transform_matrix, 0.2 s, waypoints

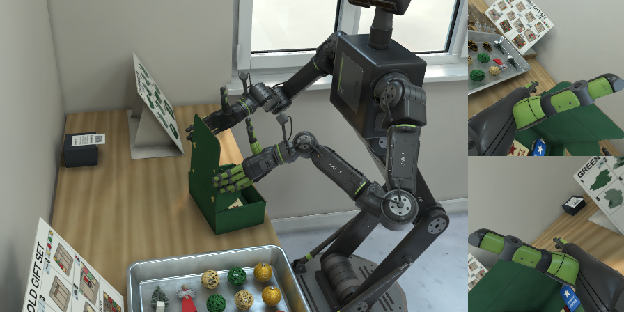R 531 1 1018, 44 84 -31, 81 -52 -26, 96, tips 122 2 32, 26 141 99, 6 141 114, -17 141 102, -33 112 97. L 512 156 1017, 58 -75 -32, -71 -66 26, 96, tips 122 -1 32, 26 -142 99, 6 -141 114, -17 -140 102, -35 -118 91. Base. Camera 802 1416 1791, -20 -84 -51, -98 22 2
right matrix: 0.384 0.813 0.437 0.531 0.136 -0.519 0.844 0.001 0.913 -0.265 -0.310 1.018; gripper: 0.096; thumb: 0.122 0.002 0.032; index: 0.026 0.141 0.099; middle: 0.006 0.141 0.114; ring: -0.017 0.141 0.102; little: -0.033 0.112 0.097
left matrix: 0.403 -0.709 0.579 0.512 -0.073 -0.656 -0.752 0.156 0.912 0.261 -0.316 1.017; gripper: 0.096; thumb: 0.122 -0.001 0.032; index: 0.026 -0.142 0.099; middle: 0.006 -0.141 0.114; ring: -0.017 -0.140 0.102; little: -0.035 -0.118 0.091
base: 0.000 0.000 0.000

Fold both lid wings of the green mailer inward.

right matrix: 0.380 0.830 0.407 0.531 0.150 -0.490 0.859 0.006 0.913 -0.266 -0.311 1.018; thumb: 0.122 0.000 0.031; index: 0.027 0.142 0.099; ring: -0.016 0.139 0.104; little: -0.033 0.112 0.096
left matrix: 0.402 -0.710 0.578 0.511 -0.073 -0.654 -0.753 0.150 0.913 0.261 -0.315 1.018; thumb: 0.122 0.000 0.031; index: 0.026 -0.141 0.099; middle: 0.005 -0.140 0.114; ring: -0.017 -0.141 0.102; little: -0.037 -0.116 0.092
